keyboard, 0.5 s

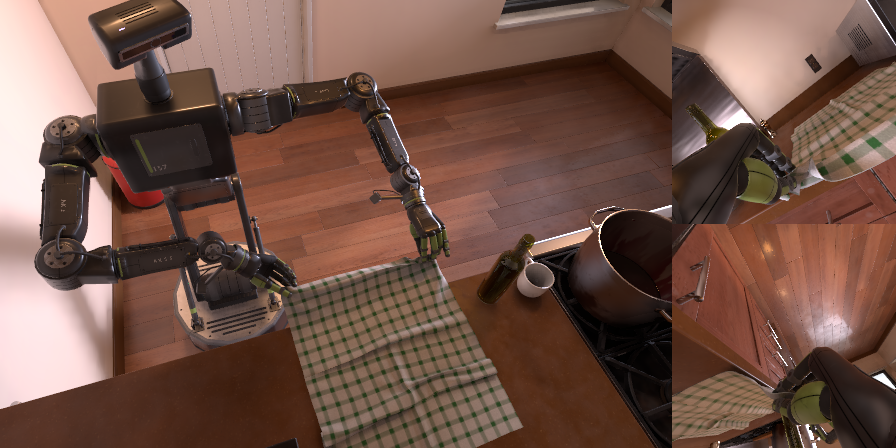R -92 960 467, 83 18 -52, 18 81 56, 0, tips 14 39 125, 21 50 126, 4 49 126, -13 47 122, -27 48 109. L 272 957 579, 19 82 -55, -28 58 77, 0, tips 15 -36 125, 22 -51 126, 3 -52 126, -12 -47 122, -27 -90 109. Camera 1946, 3 81 58, 100 -3 0

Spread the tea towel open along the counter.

R> a18 f15 w55 k12 q13 j3 L> a15 f14 w55 i2 e5 j1 x1
